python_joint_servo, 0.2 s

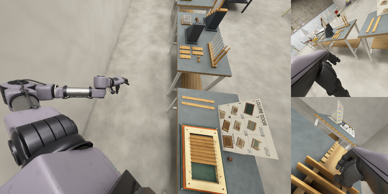R joints -25 32 77 10 -87 146, 99 -598 48, -6 -4 -100, -82 -57 7, 14, tips 15 32 124, 22 61 125, 5 61 125, -11 40 66, -27 38 59. L joints -44 71 122 14 -35 59, 361 438 260, 0 0 -100, -100 0 0, 96, tips 15 12 123, 26 -105 124, 5 -106 125, -16 -106 122, -40 -102 103. Torso joints 743. Base. Camera 204 40 954, 30 27 -92, 67 -74 0
right.servo_j([-0.428, 0.567, 1.343, 0.174, -1.525, 2.546])
right.gripper.move(0.014)
right.move_thumb(0.015, 0.032, 0.124)
right.move_index(0.022, 0.061, 0.125)
right.move_middle(0.005, 0.061, 0.125)
right.move_ring(-0.011, 0.040, 0.066)
right.move_little(-0.027, 0.038, 0.059)
left.servo_j([-0.773, 1.238, 2.121, 0.251, -0.615, 1.028])
left.gripper.move(0.096)
left.move_thumb(0.015, 0.012, 0.123)
left.move_index(0.026, -0.105, 0.124)
left.move_middle(0.005, -0.106, 0.125)
left.move_ring(-0.016, -0.106, 0.122)
left.move_little(-0.040, -0.102, 0.103)
torso.move(0.743)
base.move(0.000, 0.000, 0.000)

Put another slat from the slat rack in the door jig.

right.servo_j([-0.429, 0.566, 1.345, 0.172, -1.526, 2.548])
right.move_thumb(0.015, 0.033, 0.125)
right.move_little(-0.027, 0.037, 0.059)
left.servo_j([-0.773, 1.239, 2.121, 0.251, -0.615, 1.029])
